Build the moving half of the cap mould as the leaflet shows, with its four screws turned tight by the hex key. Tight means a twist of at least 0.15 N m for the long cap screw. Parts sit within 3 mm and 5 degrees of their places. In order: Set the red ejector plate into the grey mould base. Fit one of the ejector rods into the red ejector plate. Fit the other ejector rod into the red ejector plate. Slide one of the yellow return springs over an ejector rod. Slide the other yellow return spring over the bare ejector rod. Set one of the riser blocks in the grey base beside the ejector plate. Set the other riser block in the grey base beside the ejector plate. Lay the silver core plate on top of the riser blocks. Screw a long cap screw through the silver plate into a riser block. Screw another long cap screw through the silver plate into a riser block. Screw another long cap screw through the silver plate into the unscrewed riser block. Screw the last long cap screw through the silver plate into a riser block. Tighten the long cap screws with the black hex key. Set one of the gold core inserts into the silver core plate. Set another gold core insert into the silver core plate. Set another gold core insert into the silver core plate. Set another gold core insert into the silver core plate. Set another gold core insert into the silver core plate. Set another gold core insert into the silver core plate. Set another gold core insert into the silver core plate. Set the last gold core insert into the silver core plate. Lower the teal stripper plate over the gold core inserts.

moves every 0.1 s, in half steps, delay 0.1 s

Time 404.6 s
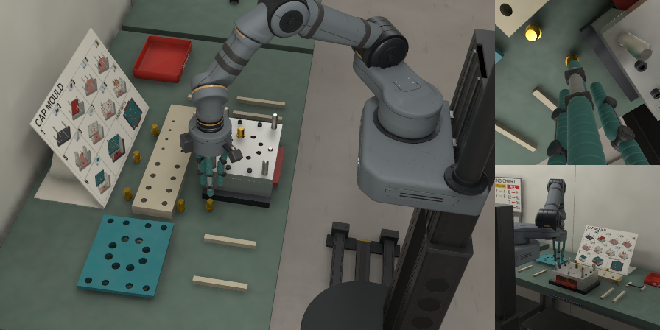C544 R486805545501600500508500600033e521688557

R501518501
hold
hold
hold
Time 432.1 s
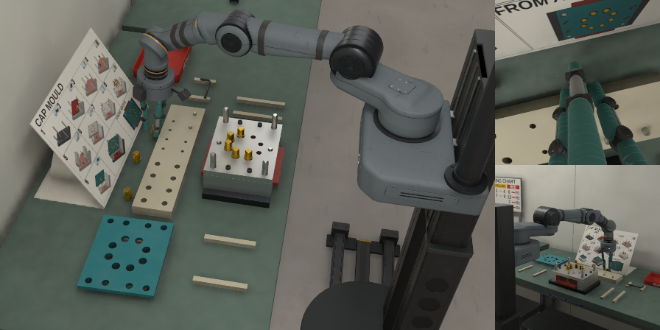C544 R442818617491600504465493594026e500724594

hold
hold
hold
R501500499
hold
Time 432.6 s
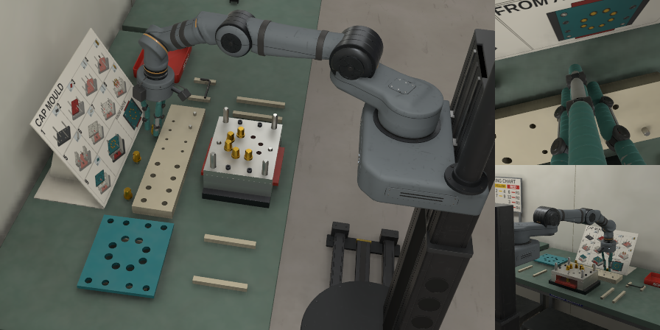C544 R442818617491600504465493594024e500724594

R500500500500500500476
hold
hold
hold
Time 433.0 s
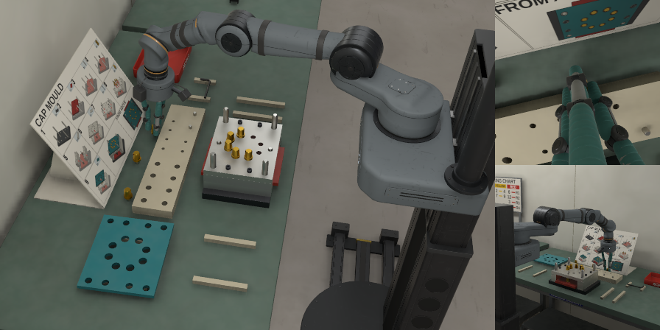C544 R442818617491600504465493594020e500724594

hold
hold
hold
hold
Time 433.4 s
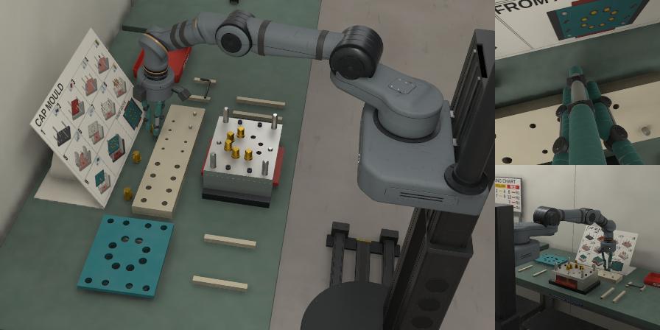C544 R442818617491600504465493594018e500724594

R500496500
R500486500
R503472500e506482505
R508450500500502500500
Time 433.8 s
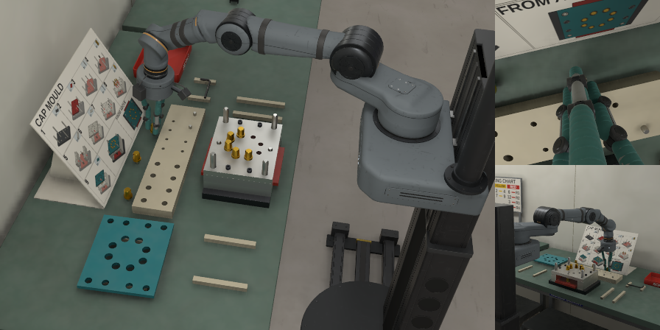C544 R442815617491600504465493594018e500721594

R518432495499506499500
R535422489499514499500
R553428481497522497500
R574442477497532497500
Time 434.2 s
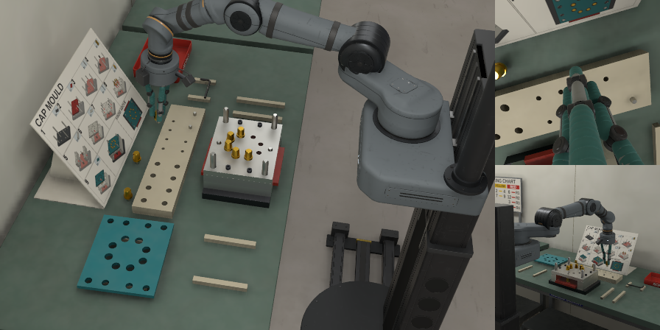C544 R449800615491600505475493597018e507704595

R588456473496536496500
R594464470496538496500
R595468469494540495500
R595470469494542495500
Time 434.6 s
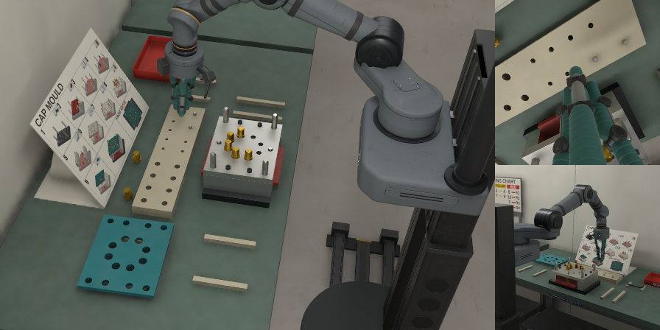C544 R468792608493600504503496600018e521687594

R595470469494542495500
R597470470497540494500
R597468470497540494500
R595468469494542495500
